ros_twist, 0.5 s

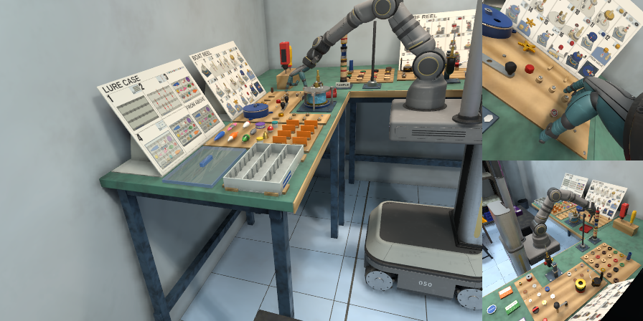R 580 -80 840, 1 20 -98, 100 0 1, 59, tips 12 -9 104, 14 88 104, 5 37 64. Base. Camera 167 1428 1223, 40 -82 -42, -91 -39 -11

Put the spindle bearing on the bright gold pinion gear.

twist: {linear: {x: -0.001, y: -0.001, z: -0.011}, angular: {x: 0.00, y: 0.00, z: 0.00}}
gripper: {position: 0.039}
thumb: {thumb_x: 0.000, thumb_y: 0.031, thumb_z: -0.017}
index: {index_x: -0.002, index_y: -0.032, index_z: -0.018}
middle: {middle_x: 0.000, middle_y: 0.000, middle_z: 0.000}
cmd_vel: {linear: {x: 0.000, y: 0.000}, angular: {z: 0.000}}
